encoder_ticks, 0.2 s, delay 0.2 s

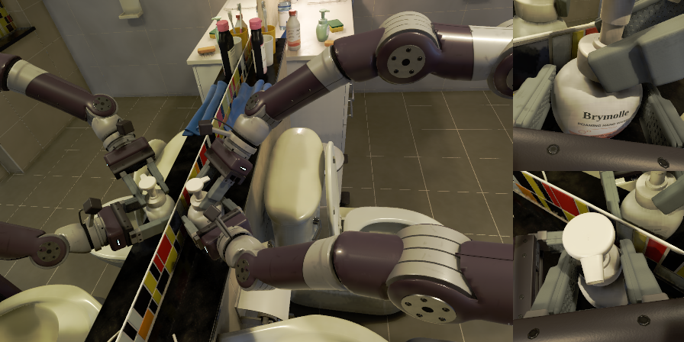R joints 4 70 2 53 74 38 77, 744 -108 105, 59 56 -59, 69 -73 0, 43. L joints -14 87 8 33 124 37 42, 745 -104 58, 68 -69 -23, -71 -70 -1, 82. Torso joints 840. Camera 484 322 616, 21 -69 -69, -98 -17 -13
2097,2840,2069,2655,2888,2486,2929,43,1883,3041,2138,2424,3460,2471,2520,82,840

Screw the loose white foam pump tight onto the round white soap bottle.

1994,2609,2398,2632,3489,2138,2600,35,1881,3042,2138,2425,3457,2468,2523,53,839
